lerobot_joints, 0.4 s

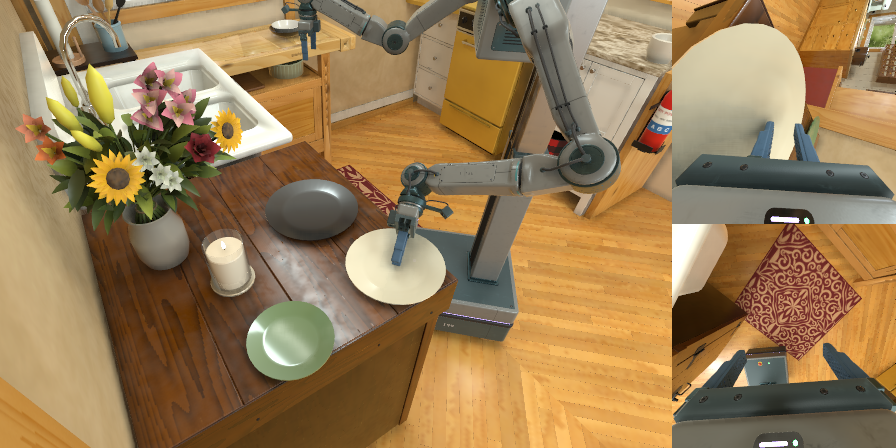R joints 48 0 67 0 -115 0, 725 -240 1083, 0 0 -100, 0 -100 0, 110. L joints -37 52 112 -15 -87 25, 275 649 944, 11 85 -51, 7 51 86, 28. Torso joints 916. Camera 277 1290 1646, 16 -71 -68, -98 -22 -1
{"right_j1.pos": 48.1, "right_j2.pos": 0.0, "right_j3.pos": 67.3, "right_j4.pos": -0.1, "right_j5.pos": -115.4, "right_j6.pos": -0.1, "right_grip.pos": 100, "left_j1.pos": -37.1, "left_j2.pos": 51.9, "left_j3.pos": 111.8, "left_j4.pos": -14.9, "left_j5.pos": -87.3, "left_j6.pos": 24.6, "left_grip.pos": 26, "t1.pos": 915.9}

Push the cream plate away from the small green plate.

{"right_j1.pos": 48.2, "right_j2.pos": -0.1, "right_j3.pos": 67.3, "right_j4.pos": -0.1, "right_j5.pos": -115.4, "right_j6.pos": -0.1, "right_grip.pos": 100, "left_j1.pos": -40.3, "left_j2.pos": 51.1, "left_j3.pos": 115.0, "left_j4.pos": -15.7, "left_j5.pos": -89.0, "left_j6.pos": 26.1, "left_grip.pos": 27, "t1.pos": 915.4}
